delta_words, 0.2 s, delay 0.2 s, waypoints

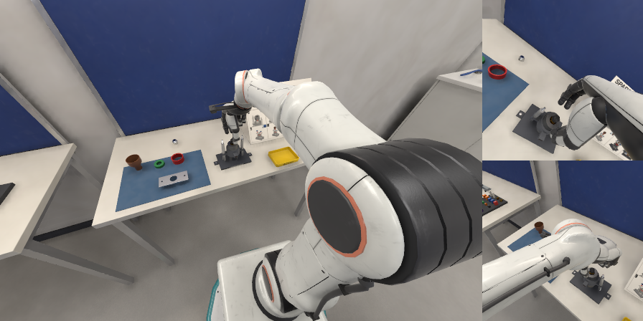R -40 438 588, 0 100 0, -35 0 94, 64, tips 21 24 176, 34 109 178, 9 109 177, -14 57 94, -30 56 85. Camera 592, 0 72 70, 100 0 0

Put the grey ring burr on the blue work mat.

R left 1 down 15 near 1 tipaway 0 open 1t500500500i500499500m500501500r500500500l501500499
